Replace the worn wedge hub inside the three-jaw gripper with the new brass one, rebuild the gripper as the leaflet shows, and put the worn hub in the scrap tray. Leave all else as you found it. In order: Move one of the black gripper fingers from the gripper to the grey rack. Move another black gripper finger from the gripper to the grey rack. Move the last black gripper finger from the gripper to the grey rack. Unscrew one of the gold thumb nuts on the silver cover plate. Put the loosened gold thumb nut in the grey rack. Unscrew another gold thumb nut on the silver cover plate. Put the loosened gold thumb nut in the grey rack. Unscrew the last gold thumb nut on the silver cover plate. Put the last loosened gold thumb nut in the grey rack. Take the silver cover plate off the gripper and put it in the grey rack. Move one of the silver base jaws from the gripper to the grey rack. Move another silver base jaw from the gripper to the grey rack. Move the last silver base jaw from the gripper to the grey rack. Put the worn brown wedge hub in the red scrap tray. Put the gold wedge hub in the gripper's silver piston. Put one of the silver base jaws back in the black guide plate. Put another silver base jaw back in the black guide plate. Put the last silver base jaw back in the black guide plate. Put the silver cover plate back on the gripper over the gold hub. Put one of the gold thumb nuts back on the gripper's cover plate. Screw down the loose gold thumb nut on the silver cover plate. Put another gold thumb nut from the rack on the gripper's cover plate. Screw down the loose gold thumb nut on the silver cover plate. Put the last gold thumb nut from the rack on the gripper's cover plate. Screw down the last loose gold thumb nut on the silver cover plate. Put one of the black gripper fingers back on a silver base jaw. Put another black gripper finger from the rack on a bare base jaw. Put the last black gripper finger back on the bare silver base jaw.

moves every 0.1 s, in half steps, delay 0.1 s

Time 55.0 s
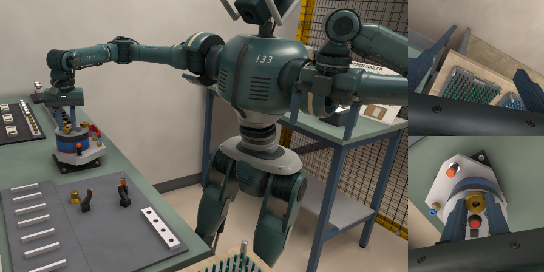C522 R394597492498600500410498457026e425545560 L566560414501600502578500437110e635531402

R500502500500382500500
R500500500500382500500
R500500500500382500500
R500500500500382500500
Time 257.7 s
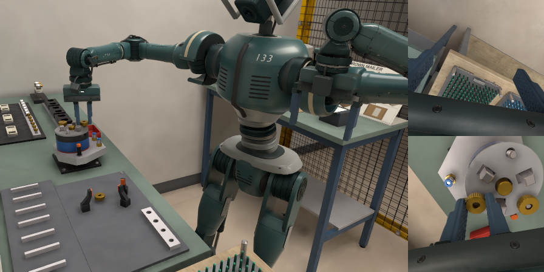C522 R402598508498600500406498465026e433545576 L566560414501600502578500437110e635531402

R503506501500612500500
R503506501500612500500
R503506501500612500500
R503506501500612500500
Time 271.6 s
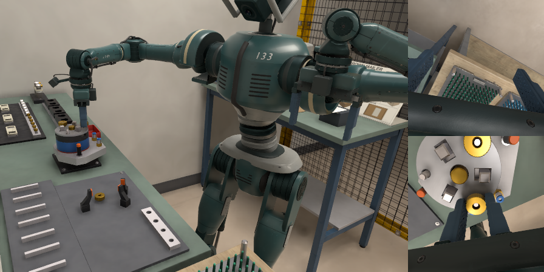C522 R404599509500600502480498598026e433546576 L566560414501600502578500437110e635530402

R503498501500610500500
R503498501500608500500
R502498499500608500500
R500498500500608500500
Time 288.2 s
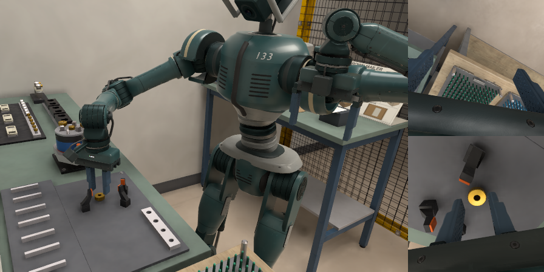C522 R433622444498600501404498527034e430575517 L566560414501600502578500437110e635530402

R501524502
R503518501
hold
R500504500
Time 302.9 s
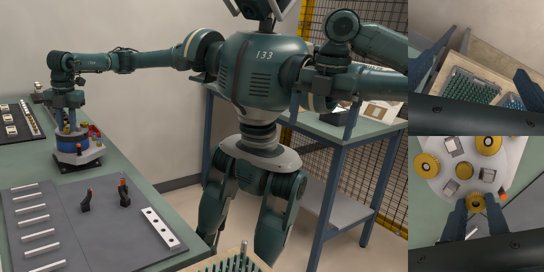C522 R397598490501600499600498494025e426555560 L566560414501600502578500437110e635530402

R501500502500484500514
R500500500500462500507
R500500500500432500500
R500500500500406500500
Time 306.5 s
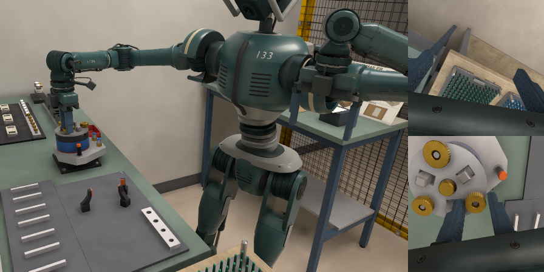C522 R396598489500600498564498423029e426552560 L566560414501600502578500437110e635530402

R500500500500594500500
R502500499500604500500
R502500499500608500500e499498498
R502500499500608500500
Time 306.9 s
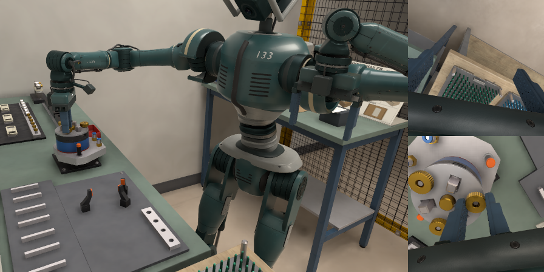C522 R394598490499600499505499400026e426553560 L566560414501600502578500437110e635530402

R502500499500608500500
R501500497500608500500
R501500497500610500500
R501500497500608500500
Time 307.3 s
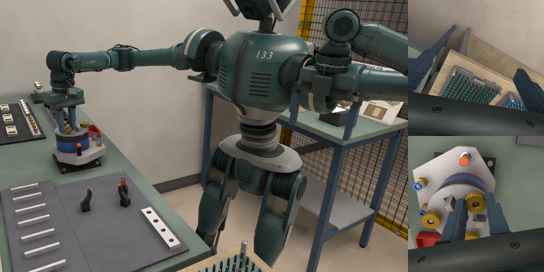C522 R394598491498600500430499429026e426553560 L566560414501600502578500437110e635530402

R501500497500608500500
R501500497500608500500
R501500497500608500500
R501500497500608500500e499494503
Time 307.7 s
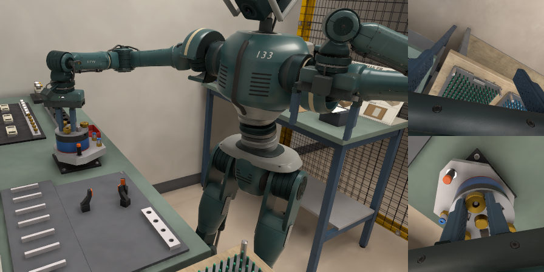C522 R394598493499600501400499503026e426553560 L566560414501600502578500437110e635530402

R501500497500610500500
R501500497500608500500
R501500497500608500500
R501500497500610500500
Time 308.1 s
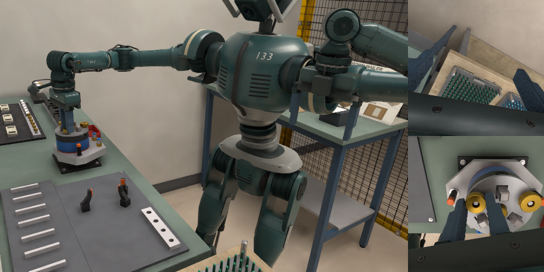C522 R396598493500600502434499575026e426553560 L566560414501600502578500437110e635530402

R501500497500608500500
R499500498500608500500
R499500498500608500500
R500500500500608500500
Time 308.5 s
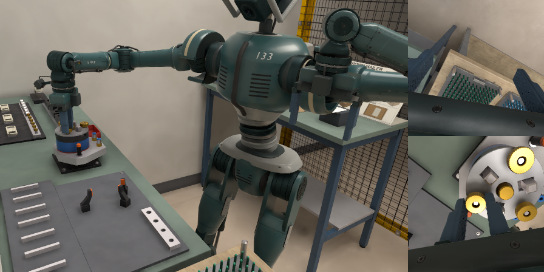C522 R397598493501600501511499599026e426554560 L566560414501600502578500437110e635530402

R500500500500608500500
R499500498500608500500
R499500498500608500500
R500500500500610500500
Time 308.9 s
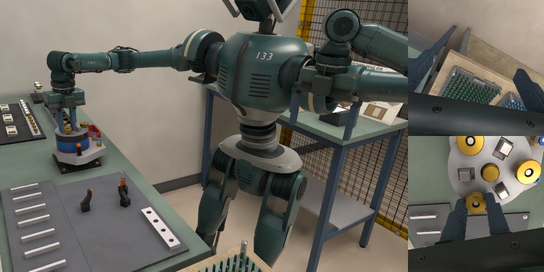C522 R398598491502600500580499559026e426554560 L566560414501600502578500437110e635530402

R500500500500602500500
R500500500500562500500
R500500500500522500500
hold
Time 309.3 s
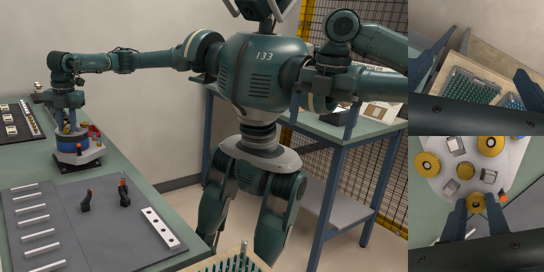C522 R397598490501600499600499495026e426555559 L566560414501600502578500437110e635530402

hold
R501500502500484500514
R503500501500462500506
R502500499500432500500
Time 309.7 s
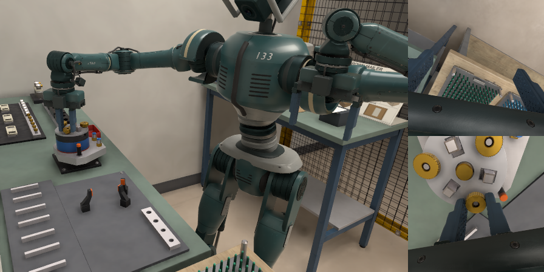C522 R397598490501600499600499498031e426555560 L566560414501600502578500437110e635530402

R499500498500406500500
R497500499500396500500
R498500501500392500500
R501500502500390500500
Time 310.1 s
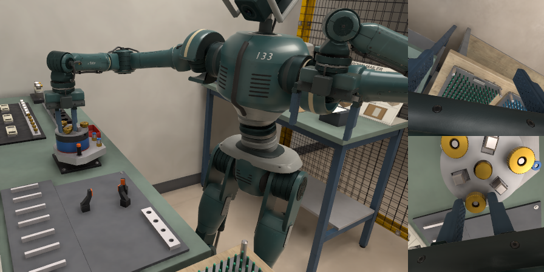C522 R398598491502600500581498558032e426555559 L566560414501600502578500437110e635530402

R501500502500392500500
R500500500500392500500
R500500500500392500500e500488504
R500500500500392500500
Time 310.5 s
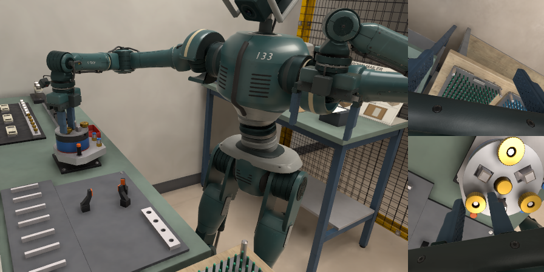C522 R397598493501600502512498599032e426555560 L566560414501600502578500437110e635530402

R500500500500392500500
R500502500500392500500
R500500500500392500500
R500498500500392500500
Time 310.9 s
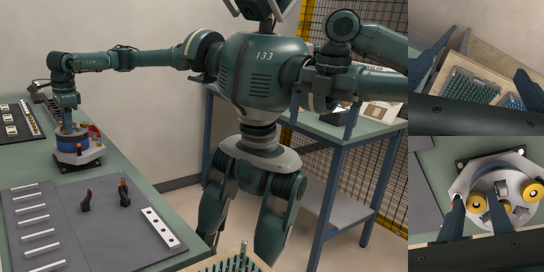C522 R396599493500600502435498576032e426553560 L566560414501600502578500437110e635530402

R500500500500390500500
R500500500500390500500
R500500500500392500500
R500500500499392498500
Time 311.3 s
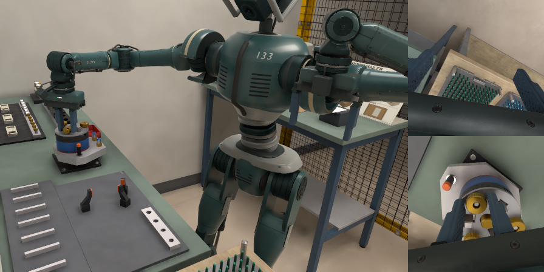C522 R395598493498600501400498504032e426553560 L566560414501600502578500437110e635530402

R500500500499392498500
R500500500500392500500
R498500501500392500500
R498500501500390500500
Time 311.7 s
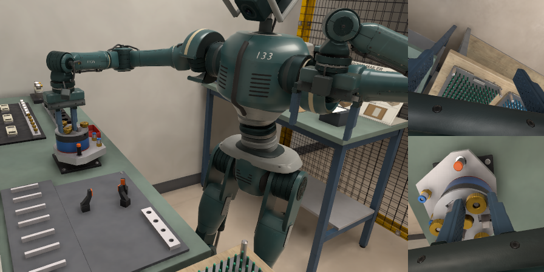C522 R394598491499600500429499429032e426553560 L566560414501600502578500437110e635530402

R500500500500392500500
R502500499500392500500
R502500499500392500500
R500500500500390500500
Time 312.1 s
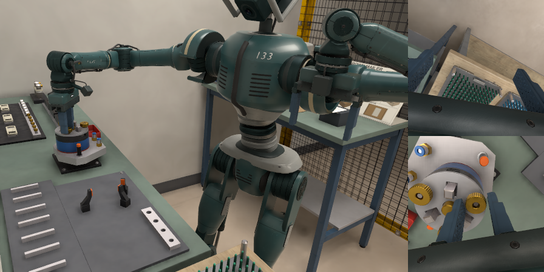C522 R395598490499600499504499400032e426552560 L566560414501600502578500437110e635530402

R498500501500398500500
R497500499500438500500
R499500498500480500500
hold
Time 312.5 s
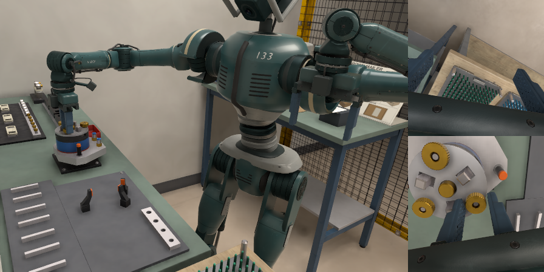C522 R396598489500600498566498425032e426552560 L566560414501600502578500437110e635530402

R500500500500500500500
hold
R500500500500502500468
R501500502500516500500
R501500502500534500500
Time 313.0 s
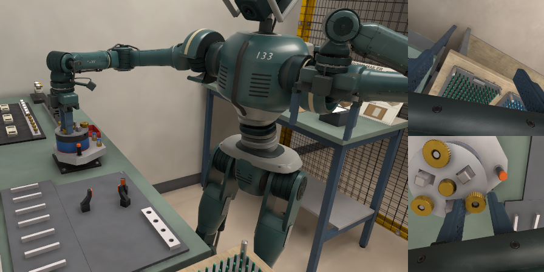C522 R396599489500600498567498426029e426552560 L566560414501600502578500437110e635530402

R501500502500566500500
R501500502500594500500e500496500
R501500502500606500500
R501500502500610500500
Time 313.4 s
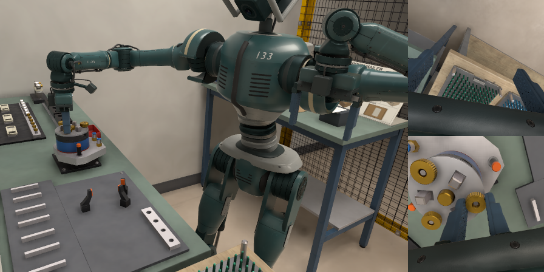C522 R395599490499600498526499403026e426552560 L566559414501600502578500437110e635530402

R501500502500610500500
R500500500500608500500
R500500500500608500500
R502500499500608500500
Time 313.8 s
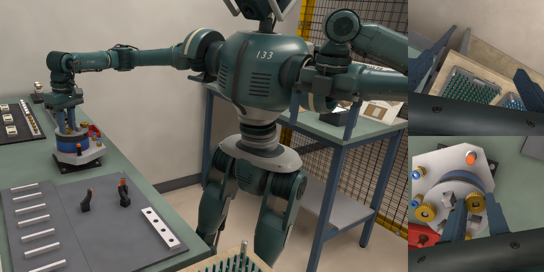C522 R394599491498600499446499416026e426553560 L566560414501600502578500437110e635530402

R502500499500608500500
R502498499500608500500
R500500500500608500500
R500500500500610500500
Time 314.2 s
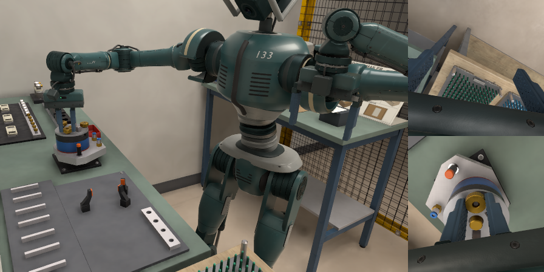C522 R394599493499600501402499482026e426553560 L566560414501600502578500437110e635530402

R499500498500608500500e499494503
R499500498500608500500
R499500498500608500500
R499500498500608500500
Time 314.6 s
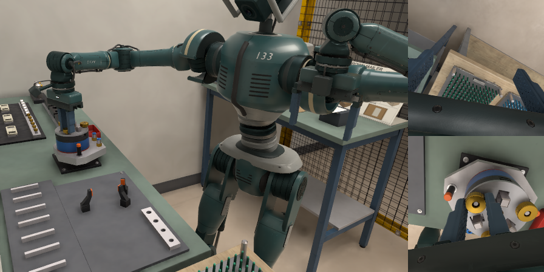C522 R396599493500600502420499560026e426553560 L566560414501600502578500437110e635530402

R497500499501610502500
R498500501501608502500
R498500501500608500500
R498500501500610500500
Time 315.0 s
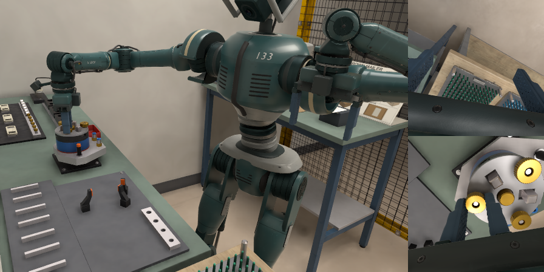C522 R397599493501600501490499600026e426554560 L566560414501600502578500437110e635530402

R498500501500610500500
R498500501500608500500
R498500501501608502500
R499500503500608500500
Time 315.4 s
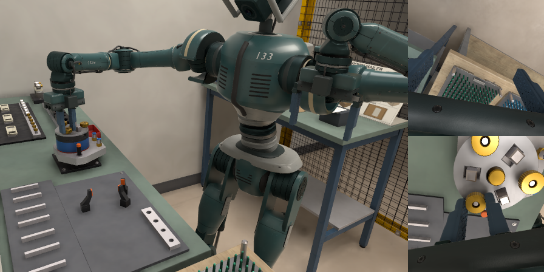C522 R398599491502600500567499574026e426554560 L566560414501600502578500437110e635530402

R499500503500608500500
R499500503502600499500
R499500503502564499500
hold
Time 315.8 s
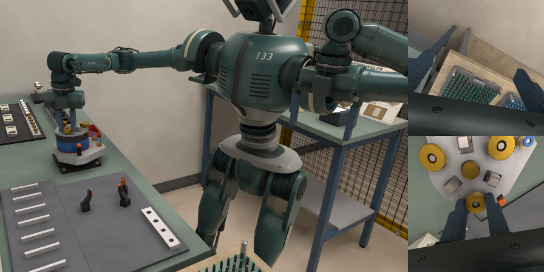C522 R397599490501600499600499504026e426555560 L566560414501600502578500437110e635530402

hold
hold
R501500502500484500515
R501500502500464500507
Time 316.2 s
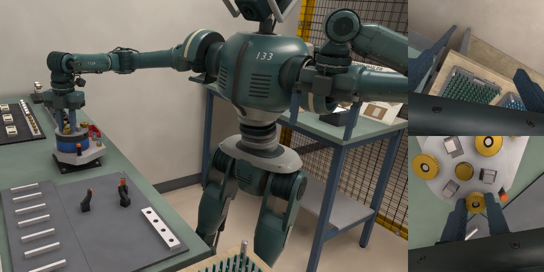C522 R397599490501600499600499494026e426555560 L566560414501600502578500437110e635530402

R502500499502432499500
R501500497502406499500
R499500498500394500500
R500500500500392500500
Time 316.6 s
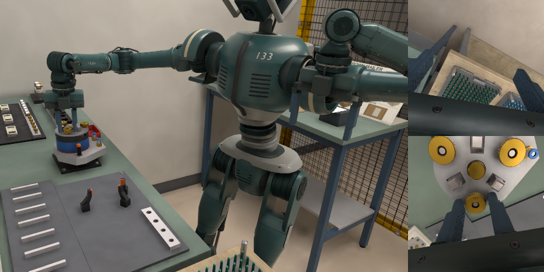C522 R398599491502600500591498541033e426555559 L566560414501600502578500437110e635530402

R501500502500392500500
R500500500500392500500
R500500500500392500500e500488504
R500500500500392500500
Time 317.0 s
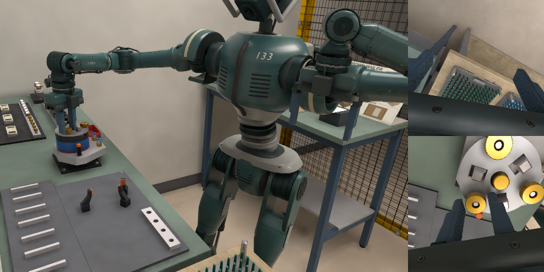C522 R398599492501600501532498595033e426555560 L566560414501600502578500437110e635530402

R500500500500392500500
R500500500500390500500
R500500500500390500500
R500500500500392500500
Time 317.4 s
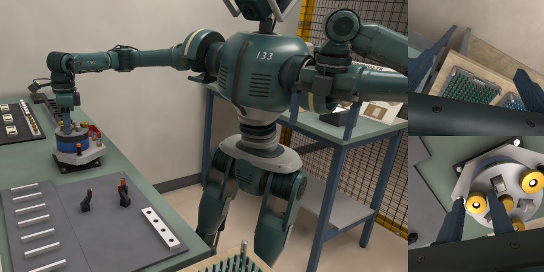C522 R396599493500600502452498588033e426553560 L566560414501600502578500437110e635530402

R500500500500392500500
R500500500500392500500
R500500500499392498500
R500500500499392498500
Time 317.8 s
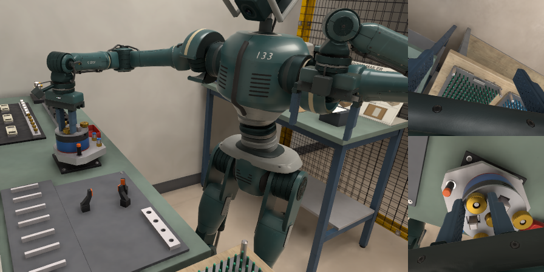C522 R395599493498600501403498524033e426553560 L566560414501600502578500437110e635530402

R500500500500392500500
R500500500500392500500
R500500500500390500500
R500500500500392500500
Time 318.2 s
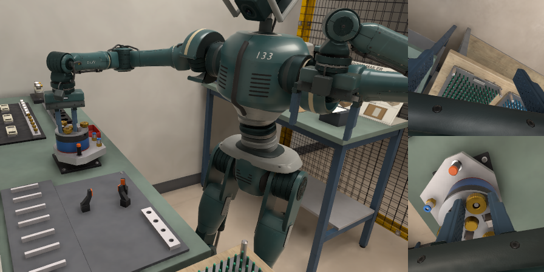C522 R394599492498600500416499445033e426553560 L566560414501600502578500437110e635530402

R500500500500392500500
R500500500500392500500
R500500500500392500500
R500500500500392500500
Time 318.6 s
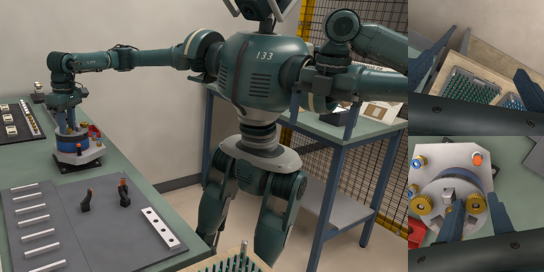C522 R394599490499600499484499401033e426553560 L566560414501600502578500437110e635530402

R500500500500392500500
R500500500500400500500
R500500500500438500500
R500500500500478500500
